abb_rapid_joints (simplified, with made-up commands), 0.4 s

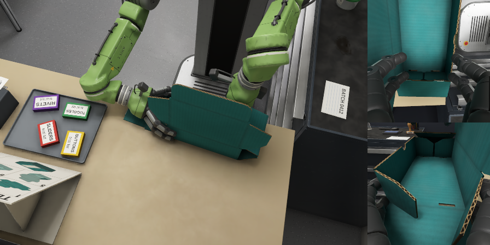R joints 12 13 36 22 113 -121 16, 527 -55 29, -3 97 -26, 100 4 5, 126, tips 19 -77 142, 18 73 144, -18 72 145, -18 -78 142. L joints -9 -9 87 30 59 -136 59, 521 92 120, -1 -14 -99, -100 6 0, 71, tips 18 43 146, 18 -43 146, -18 -43 147, -18 43 146. Torso joints 710. Base. Camera 965 71 841, -45 -11 -88, -27 96 2
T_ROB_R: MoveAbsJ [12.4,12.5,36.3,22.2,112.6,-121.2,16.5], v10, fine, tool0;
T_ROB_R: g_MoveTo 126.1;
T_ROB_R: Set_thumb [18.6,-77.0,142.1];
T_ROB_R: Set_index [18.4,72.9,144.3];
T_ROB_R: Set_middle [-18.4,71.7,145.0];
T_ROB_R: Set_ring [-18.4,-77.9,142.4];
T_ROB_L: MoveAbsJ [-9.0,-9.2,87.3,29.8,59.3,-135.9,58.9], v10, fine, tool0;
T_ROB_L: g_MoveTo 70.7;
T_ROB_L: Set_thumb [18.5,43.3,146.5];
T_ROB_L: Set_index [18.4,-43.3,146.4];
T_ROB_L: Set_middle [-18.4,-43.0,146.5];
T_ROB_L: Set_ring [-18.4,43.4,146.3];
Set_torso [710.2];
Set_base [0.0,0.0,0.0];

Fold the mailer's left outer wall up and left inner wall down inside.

T_ROB_R: MoveAbsJ [12.4,12.4,36.1,22.3,112.6,-121.1,15.9], v10, fine, tool0;
T_ROB_R: Set_thumb [18.7,-88.1,136.5];
T_ROB_R: Set_index [18.4,79.5,141.1];
T_ROB_R: Set_middle [-18.4,78.2,141.8];
T_ROB_R: Set_ring [-18.4,-78.0,141.9];
T_ROB_L: MoveAbsJ [-9.8,-8.1,83.4,30.8,55.9,-133.2,56.8], v50, fine, tool0;
T_ROB_L: g_MoveTo 43.0;
T_ROB_L: Set_thumb [18.5,28.5,146.5];
T_ROB_L: Set_index [18.4,-29.0,146.4];
T_ROB_L: Set_middle [-18.4,-28.7,146.6];
T_ROB_L: Set_ring [-18.4,29.0,146.3];
